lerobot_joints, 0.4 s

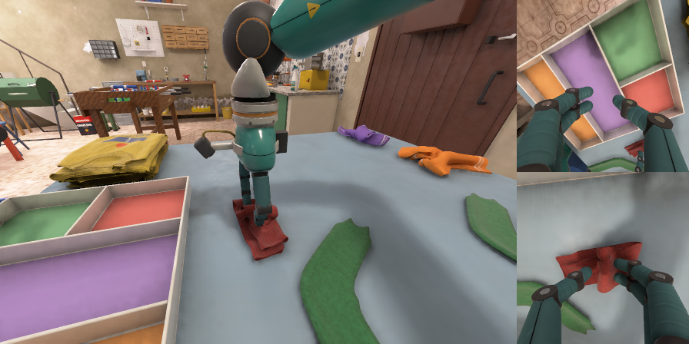R joints 94 43 -95 98 -89 68 -104, 440 -81 37, 0 0 -100, 100 -3 0, 31, tips 0 -24 146, 12 23 146, -12 23 147. L joints 120 70 -119 113 -72 61 24, 420 241 143, 0 0 -100, 87 -50 0, 27, tips 0 23 146, 12 -22 147, -12 -22 147. Torso joints 481. Base. Head -14 29. Camera 196 -22 244, 85 -22 -48, -25 -97 0
{"right_j1.pos": 94.5, "right_j2.pos": 42.9, "right_j3.pos": -94.7, "right_j4.pos": 98.3, "right_j5.pos": -89.5, "right_j6.pos": 67.9, "right_j7.pos": -103.8, "right_grip.pos": 24, "right_thumb_x.pos": 0.0, "right_thumb_y.pos": -24.3, "right_thumb_z.pos": 145.6, "right_index_x.pos": 11.5, "right_index_y.pos": 23.3, "right_index_z.pos": 146.4, "right_middle_x.pos": -11.5, "right_middle_y.pos": 23.3, "right_middle_z.pos": 146.7, "left_j1.pos": 120.0, "left_j2.pos": 70.5, "left_j3.pos": -119.1, "left_j4.pos": 113.1, "left_j5.pos": -71.7, "left_j6.pos": 60.7, "left_j7.pos": 24.0, "left_grip.pos": 22, "left_thumb_x.pos": 0.0, "left_thumb_y.pos": 22.8, "left_thumb_z.pos": 145.5, "left_index_x.pos": 11.5, "left_index_y.pos": -21.8, "left_index_z.pos": 146.5, "left_middle_x.pos": -11.5, "left_middle_y.pos": -21.8, "left_middle_z.pos": 146.6, "t1.pos": 481.4, "forward.pos": 0.0, "left.pos": 0.0, "turn_left.pos": 0.0, "pan.pos": -14.4, "tilt.pos": 28.6}

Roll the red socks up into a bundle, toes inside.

{"right_j1.pos": 96.1, "right_j2.pos": 44.4, "right_j3.pos": -93.7, "right_j4.pos": 100.9, "right_j5.pos": -88.2, "right_j6.pos": 69.5, "right_j7.pos": -102.8, "right_grip.pos": 24, "right_thumb_x.pos": 0.0, "right_thumb_y.pos": -24.5, "right_thumb_z.pos": 145.6, "right_index_x.pos": 11.5, "right_index_y.pos": 22.6, "right_index_z.pos": 146.1, "right_middle_x.pos": -11.5, "right_middle_y.pos": 23.5, "right_middle_z.pos": 146.7, "left_j1.pos": 120.0, "left_j2.pos": 70.5, "left_j3.pos": -119.1, "left_j4.pos": 113.1, "left_j5.pos": -71.7, "left_j6.pos": 60.7, "left_j7.pos": 24.0, "left_grip.pos": 22, "left_thumb_x.pos": 0.0, "left_thumb_y.pos": 22.9, "left_thumb_z.pos": 145.5, "left_index_x.pos": 11.5, "left_index_y.pos": -21.9, "left_index_z.pos": 146.5, "left_middle_x.pos": -11.5, "left_middle_y.pos": -21.6, "left_middle_z.pos": 146.5, "t1.pos": 481.4, "forward.pos": 0.0, "left.pos": -0.1, "turn_left.pos": 0.0, "pan.pos": -14.4, "tilt.pos": 28.6}
